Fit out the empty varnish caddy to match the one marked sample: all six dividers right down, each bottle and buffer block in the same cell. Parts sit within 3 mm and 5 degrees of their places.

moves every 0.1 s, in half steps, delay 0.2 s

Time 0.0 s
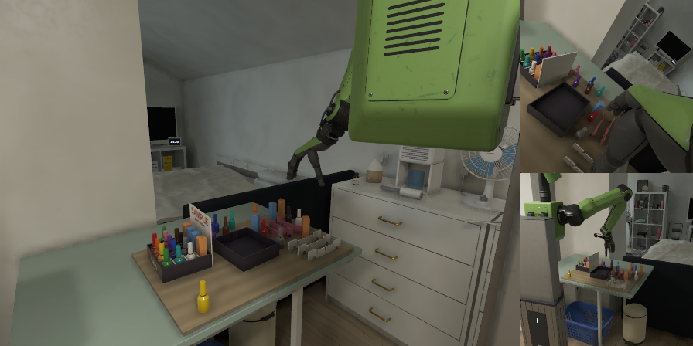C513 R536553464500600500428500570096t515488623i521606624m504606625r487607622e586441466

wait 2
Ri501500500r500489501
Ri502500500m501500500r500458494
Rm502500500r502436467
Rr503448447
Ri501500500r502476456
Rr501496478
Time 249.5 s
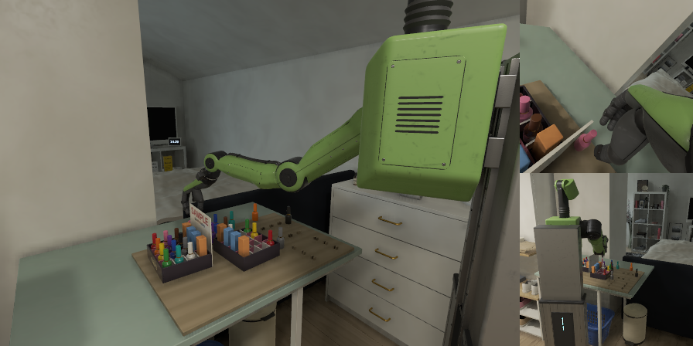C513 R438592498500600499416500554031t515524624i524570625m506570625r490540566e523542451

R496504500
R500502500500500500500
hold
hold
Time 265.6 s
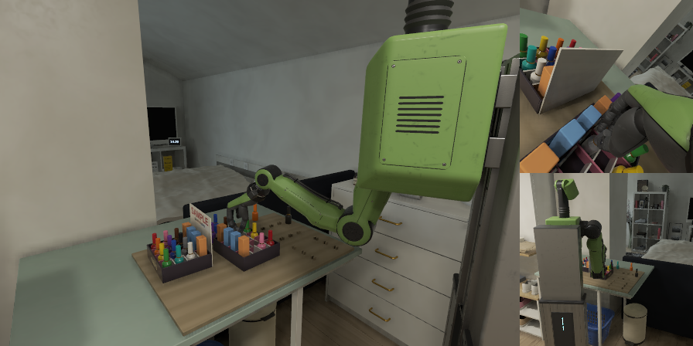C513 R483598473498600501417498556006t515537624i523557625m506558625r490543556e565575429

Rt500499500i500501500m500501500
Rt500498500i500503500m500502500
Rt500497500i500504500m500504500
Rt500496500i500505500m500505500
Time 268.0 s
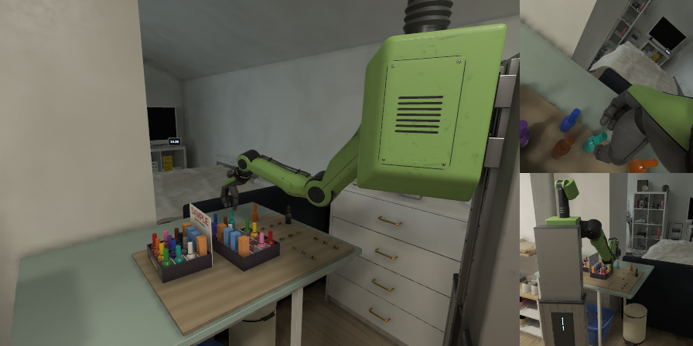C513 R473593520501600501440500580031t515524624i524570625m507570625r490540566e547556459

hold
hold
R500500500
R500502500t500501500i500498500m500498500
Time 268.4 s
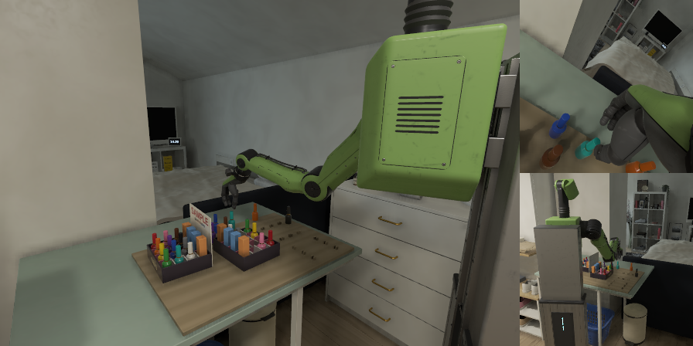C513 R473593522500600500442500582031t515524624i524570625m507570625r490540566e547555460

R502512502t500504500i500499500m500499500
R502522504t500501500i500499500
R502524502t500503500m500499500
R500524500t500499500
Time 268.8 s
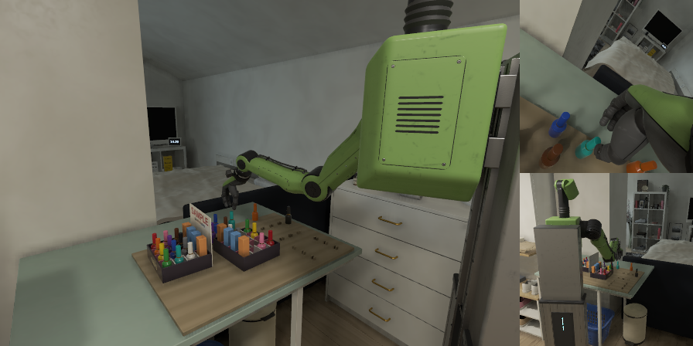C513 R473595522500600500442500582028t515526624i524569625m506569625r490540566e547555460

R500520500t500503500
R500516500t500502500i500498500m500498500
R500512500t500510500i500490500m500490500
R500510498t500509500m500489500
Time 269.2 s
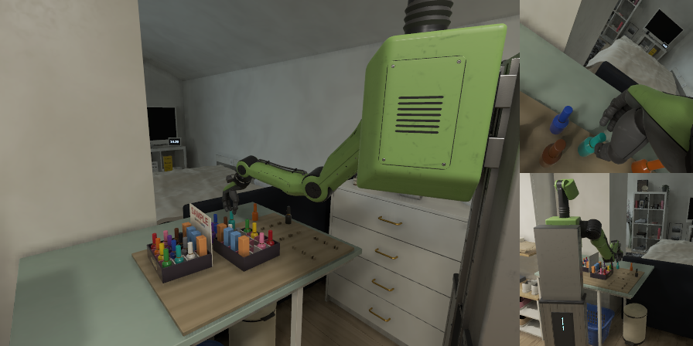C513 R473600523500600500442500582025t515528624i524568625m506568625r490540566e547555460

Rt500503500i500490500m500494500
Rt500503500i500496500m500496500
Rt500501500i500501500m499500500
Rt501507498i500501499m500498499r500500498
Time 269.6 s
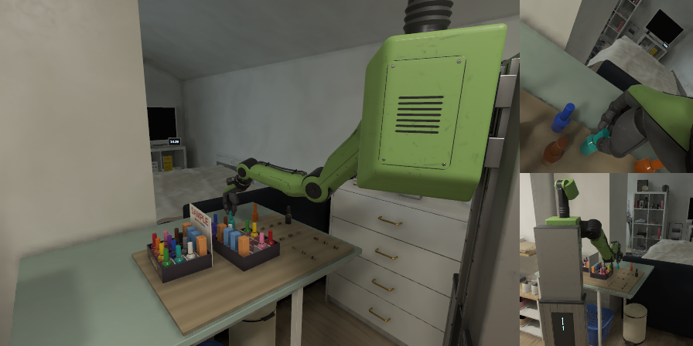C513 R473601522500600500442500582010t515534624i524558625m507559625r490540566e547556460

Rt501508497i499499499m500498498r500500497
Ri499496499m500496499
Ri499495499r500500497
Rt500505499m500495499r500500497
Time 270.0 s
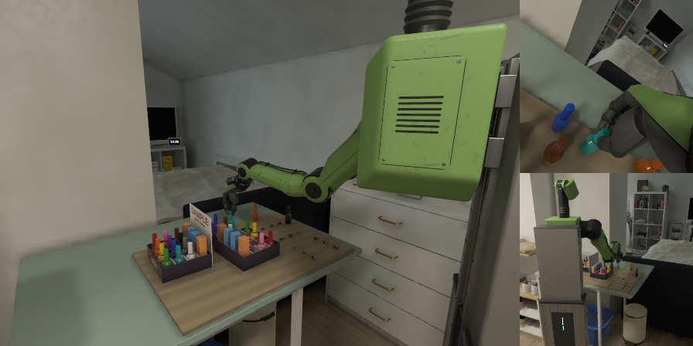C513 R473601522500600500442500582008t515537623i524560625m506558625r490540563e547556460

R500498500t500506499
R502488500504498502500t500507498r500500497
R504476496508496505500t501508498m500497499
R505456488511494507500r500501497
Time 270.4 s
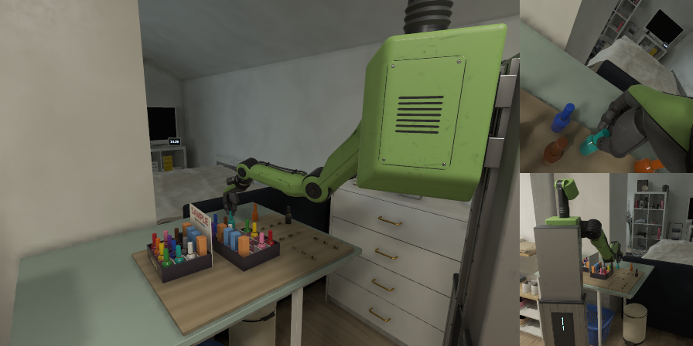C513 R473600523500600501442499581007t515536624i523558625m507557625r490540560e548556459

R508440479513492507500
R512436459511492507500m499496498r500501498
R518440437508490505500t501509497i499496499r500501498
R521456418502490502500t501510497r500501499
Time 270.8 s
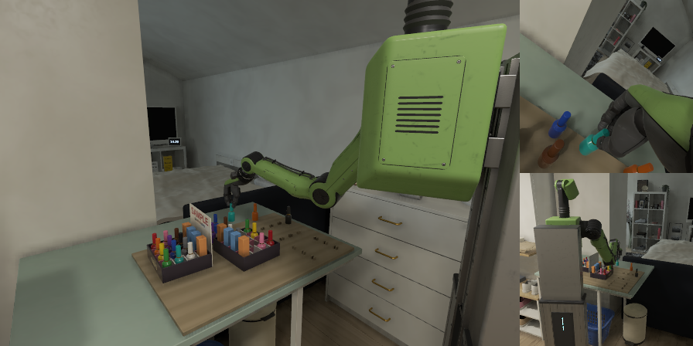C513 R475589518494599510438488577007t515536624i524559625m507557625r490541557e554561457

R524474406496490502500i499494499m500495498r500501499
R525492404494490499500i499494498r500501500
R524502410490492497500
R520514428490494497500
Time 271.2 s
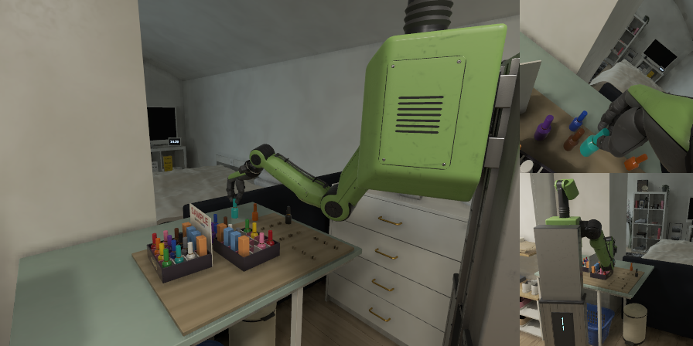C513 R481582496491599508431488572006t515537624i523558625m506556625r490543556e561568448

R515526449492496497500
R506530474494496495500
R501526492496498496500
R498516498
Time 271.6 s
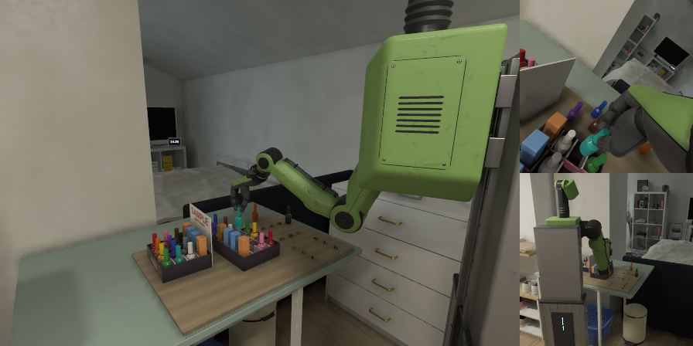C513 R484587487494600503429493570006t515536624i523558625m506556625r490543556e564572441

hold
hold
hold
R498502500498500500500
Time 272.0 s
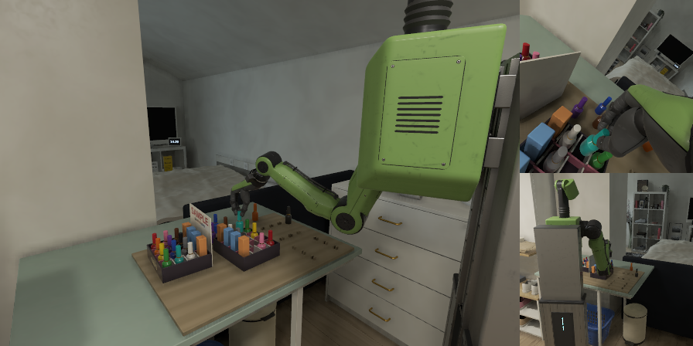C513 R484588487494600502429494570006t515536624i523558625m506556625r490543556e564572440

R496506500
R496512500
R498516500500498500500
R500520498
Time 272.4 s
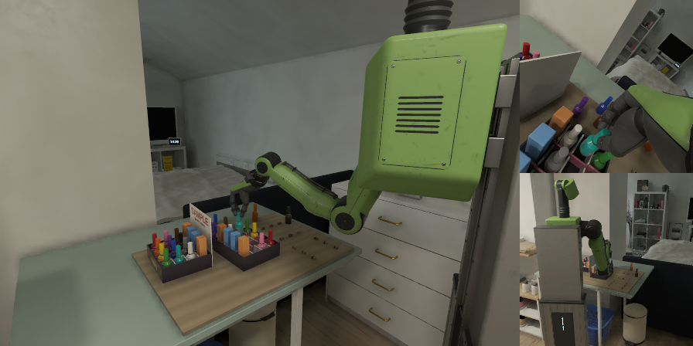C513 R483590487494600501429495570006t515536624i523558625m506556625r490543556e564572440

R502522498502498500500
R502522500
R500520500500498500500
R498518500502498500500
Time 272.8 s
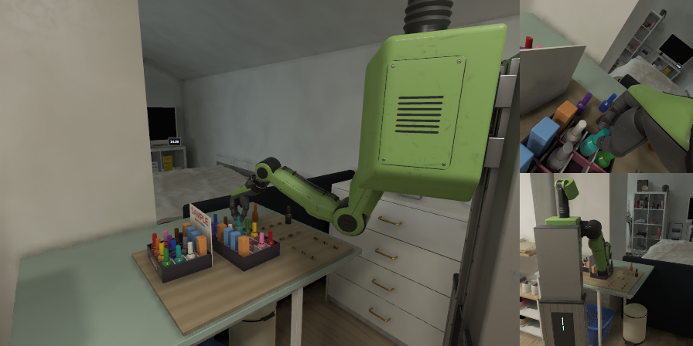C513 R483595487494600502428494569006t515536624i523558625m506556625r490543556e566573439

R498516498502498500500
R500510498
Rt500510497
hold
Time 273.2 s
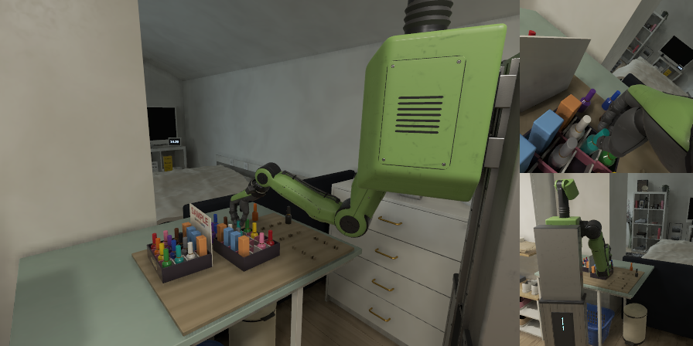C513 R483598487494600503427494568006t515536624i523558625m506556625r490543556e567574438

hold
R500500502
hold
R500502500
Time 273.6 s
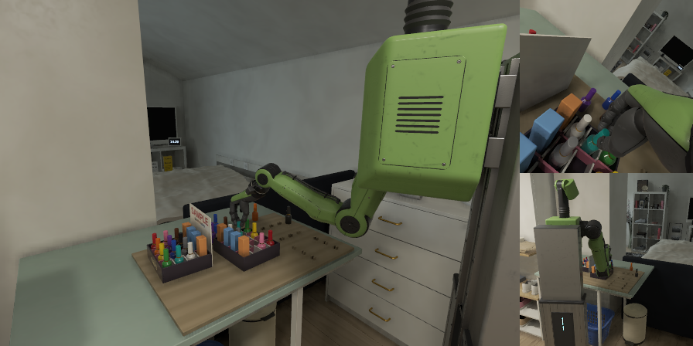C513 R483598487494600503427494568006t515536624i523558625m506556625r490543556e567574438

hold
R502502500
hold
hold
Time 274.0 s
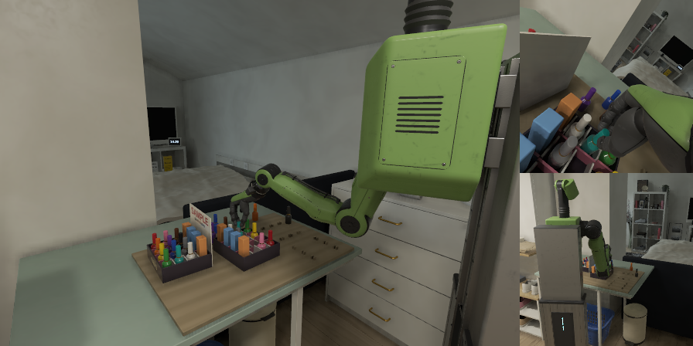C513 R483598487494600503427494568006t515536624i523558625m506556625r490543556e567574438

hold
Rt500505498i500497499m500498499
Rt500499500i500499500m500499500
Rt500498500i500502500m500502500
Rt500497500i500503500m500503500
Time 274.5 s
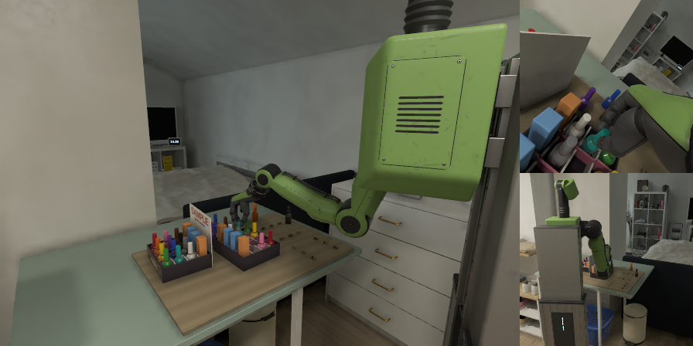C513 R483598487494600503427494568007t515536624i524558625m506557625r490543556e567574438

Rt500497500i500504500m500504500
Rt500495500i500506500m500508500r500499502
Rm500506500r500499505
Rt500497500i500503500r500499505
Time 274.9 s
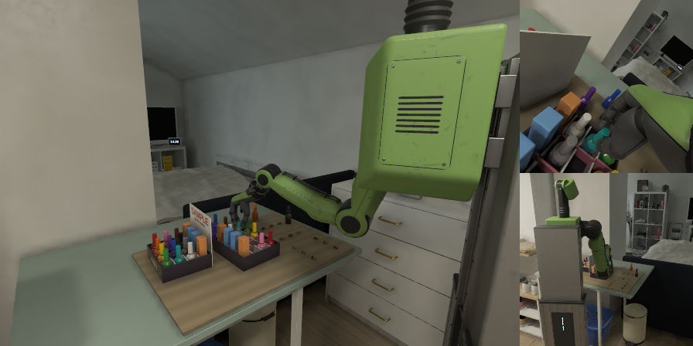C513 R484599487494600503427494568015t515532624i524563625m506561625r490543556e567574438

Rt500498500r500499506
Ri500499500r500499505
R496492500500500498500r500499504
R494480503499498494500
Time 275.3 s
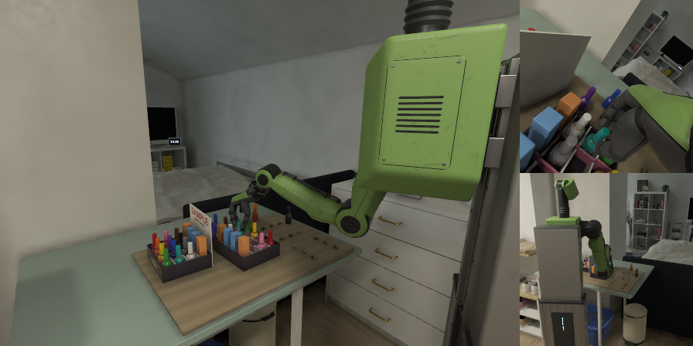C513 R484598487494600503427494568022t515529624i524565625m506565625r490541564e567574438

R483474515t500495500i500505500m500505500
R465474533500500496500r500500501
R447480554502500498500
R434488568502502498500
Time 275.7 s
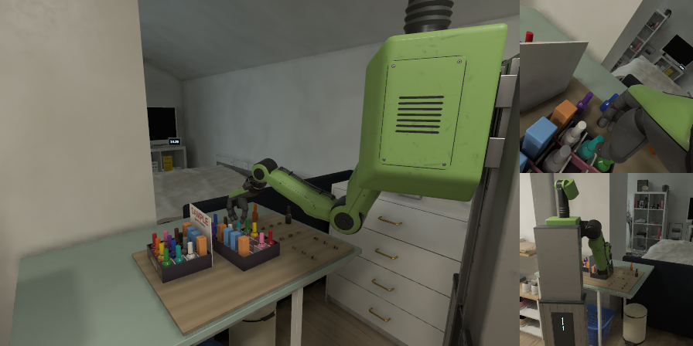C513 R479594491498600502427497568029t515525624i524568625m506569625r490540566e560571442

R431494572500504498500
R438500569498504500500
R447502558498504500500
R458504546498502498500
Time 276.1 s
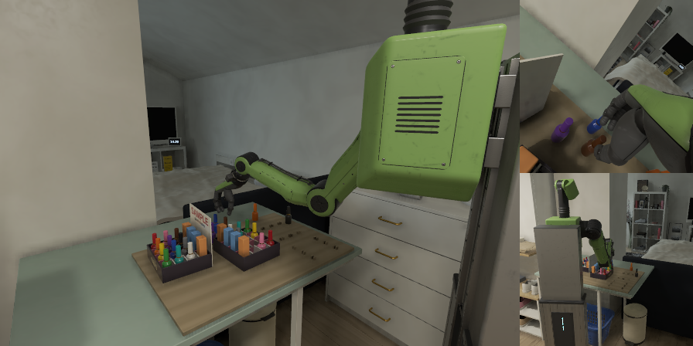C513 R465592506499600502428498569032t514524624i524570625m506570625r490540566e545560451

R471504534498502498500
R482502521
R491500511
hold
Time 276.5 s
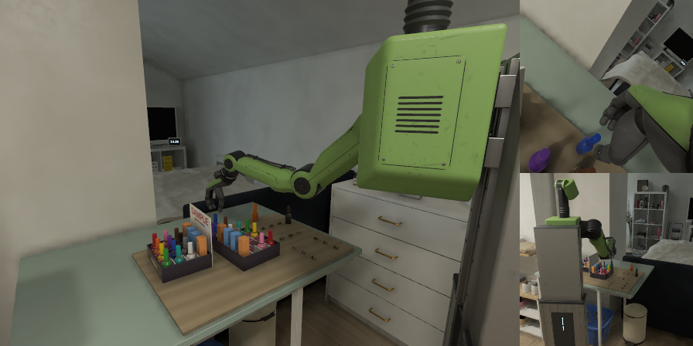C513 R458593513501600500429501571032t514524624i524570625m506570625r490540566e537551457

hold
hold
hold
R500510500t501502500i500499500m500499500
R500522500t501507499i500497499m500497499r500500498
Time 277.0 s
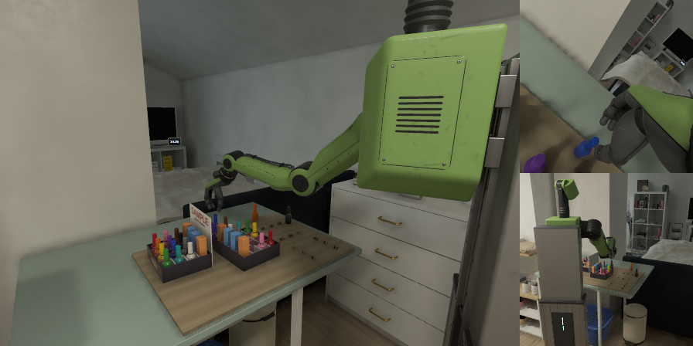C513 R458593514501600500429500571032t514524624i524570625m506570625r490540566e536550457

R500526500t501502500i500499500m500499500r500499500
R500524500t500505499i500498499m500498499r500500499
R500520500t500499500i500501500m500500501r500500501
R500516498t500501501i500497501m500497501
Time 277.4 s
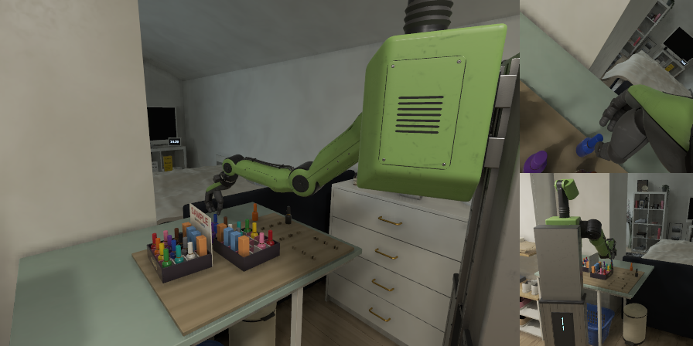C513 R458599514501600500429500570025t515528623i524568625m506568624r490540565e536550457

R500510500500500500500t500508501i500491501m500490501
R500508500i500490501m500489500
Rt500502499i500498499m500498499
Rt500507498i499496498m500496498r500500498
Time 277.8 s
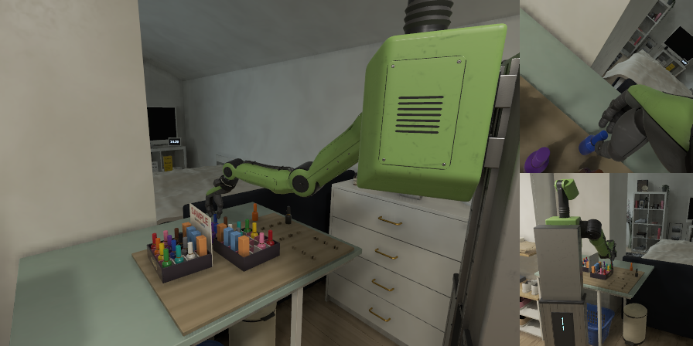C513 R458601514501600500429500570010t515535625i524560626m506559626r490540566e536550457

Rt501510497i499495498m500495498r500500497
Rt501509498m500494499
Rt501505499m500497500r500500497
Rt501506498m500498499r500500497
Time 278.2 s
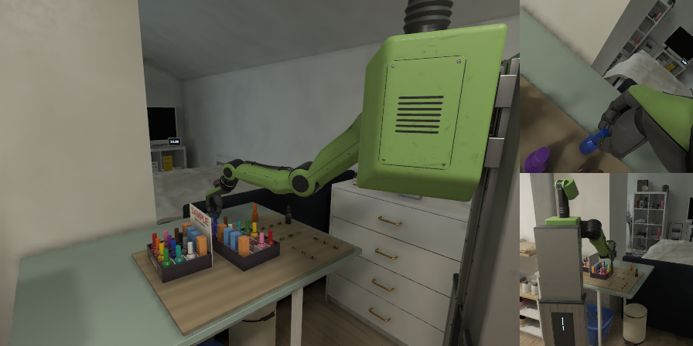C513 R458601514501600500429500570007t515537624i524560625m506557625r490540564e536550457

hold
Rr500500497
hold
R500490498502500504500
R502478496505500507500r500501498
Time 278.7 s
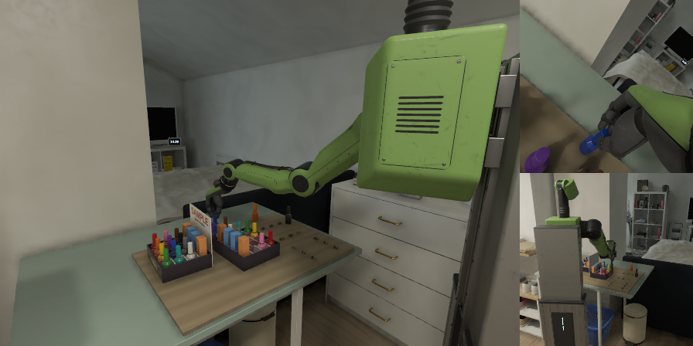C513 R458601514501600500429500570007t515536624i524559625m507557625r490540559e536550456

R507458495509498509500
R509442491511498511500t500507498r500501498
R514430481511498513500m500497499r500501498
R521424470511496511500t501508498i499495499
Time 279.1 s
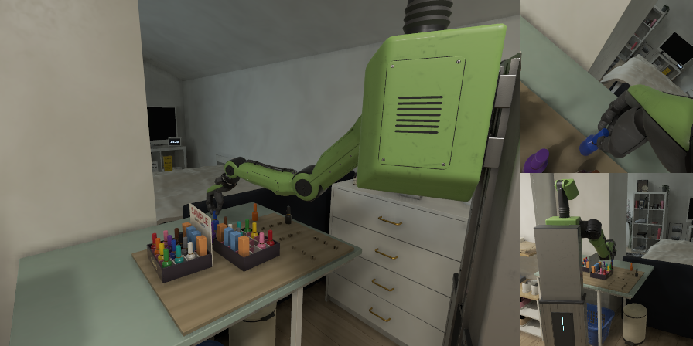C513 R458594514495600505429493570007t515537624i524559625m507557625r490541558e541555455

R532428459509496509500t501509497m499496498r500501499
R541440447505496507500i499494498
R552456434502496502500t501510497m499495498r500501500
R561472425500496498500m500496499
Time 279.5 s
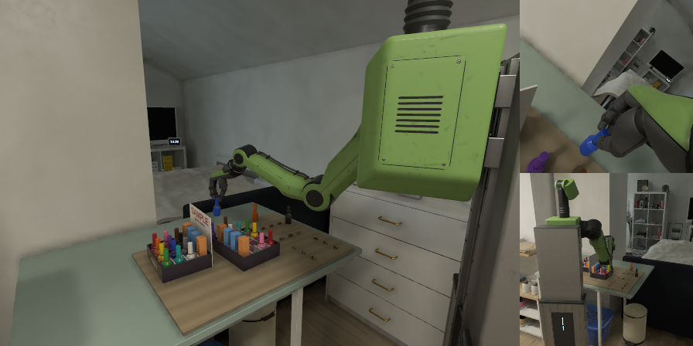C513 R464578507486598513428481567007t515537624i524559626m506557625r490542556e549563450

R567488422496496496500
R567502424495496493500
R562524431491496489500
R555542441487498487500
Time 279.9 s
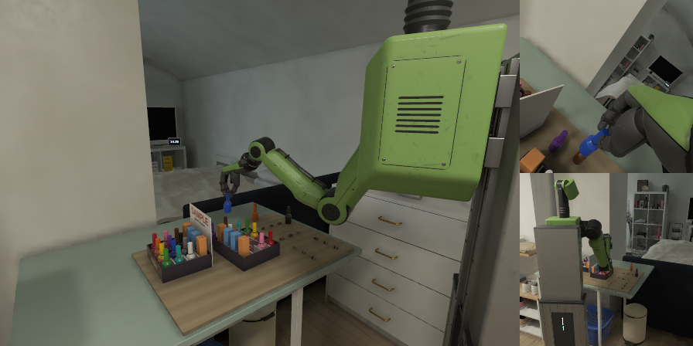C513 R478573491486598512426482565006t515537624i524559625m506557625r490543556e560570442

R540552459487500487500
R522554478489502489500
R509544491493502493500
R500530498496500496500
